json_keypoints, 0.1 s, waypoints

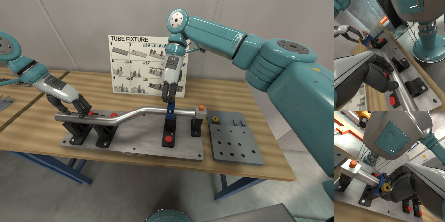R 495 -91 1029, -1 1 -100, -87 49 1, 23, tips 16 27 125, 21 67 125, 4 65 125. L 487 251 1009, 3 17 -99, 19 97 17, 30, tips 15 -24 125, 24 -69 125, 6 -69 125. Base. Camera 154 -13 1338, 66 -11 -75, -17 -99 0
{"right": {"points": [496.1, -92.3, 1149.3, 514.3, -101.3, 1029.0, 476.5, -79.9, 1029.6], "thumb": [15.7, 27.3, 124.8], "index": [20.9, 66.6, 125.0], "middle": [3.9, 64.8, 125.4]}, "left": {"points": [482.9, 230.5, 1127.3, 491.4, 274.9, 1013.4, 482.1, 226.5, 1004.8], "thumb": [15.4, -24.2, 124.7], "index": [23.6, -69.3, 125.3], "middle": [6.5, -69.3, 125.1]}, "base": [0.0, 0.0, 0.000]}

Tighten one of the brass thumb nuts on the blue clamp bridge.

{"right": {"points": [497.0, -90.2, 1149.7, 514.5, -98.1, 1029.7, 479.0, -82.9, 1029.7], "thumb": [15.7, 32.6, 122.7], "index": [20.9, 63.0, 124.5], "middle": [3.9, 62.7, 124.8]}, "left": {"points": [483.8, 230.9, 1122.9, 492.5, 276.7, 1009.1, 482.8, 224.8, 1000.1], "thumb": [15.4, -24.4, 124.7], "index": [24.9, -76.5, 126.4], "middle": [6.5, -69.7, 125.4]}, "base": [0.1, 0.9, -0.001]}
